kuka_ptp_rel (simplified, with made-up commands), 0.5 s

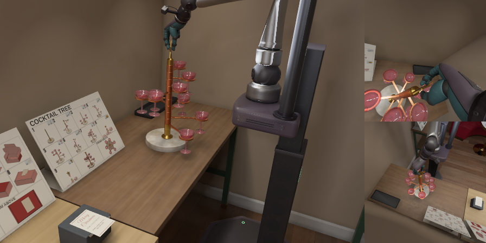R joints 64 4 77 103 -37 53 62, 506 8 492, 0 0 -100, 84 -54 0, 15, tips 10 29 124, 22 54 124, 8 66 126, -10 43 57, -22 41 52. Torso joints 782. Base. Camera -152 1326 775, 37 -84 -41, -90 -42 6

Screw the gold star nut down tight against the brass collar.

PTP_REL {A1 -0.12, A2 0.05, A3 -0.05, A4 -0.02, A5 -0.07, A6 0.07, A7 0.05}
GRIP(96.0)
SET_thumb({thumb_x 2.4, thumb_y -28.9, thumb_z -0.4})
SET_index({index_x -0.8, index_y 32.6, index_z -1.0})
SET_middle({middle_x -0.9, middle_y 29.7, middle_z 0.0})
SET_ring({ring_x 0.1, ring_y -2.8, ring_z 6.8})
SET_little({little_x 0.8, little_y -0.9, little_z 2.7})
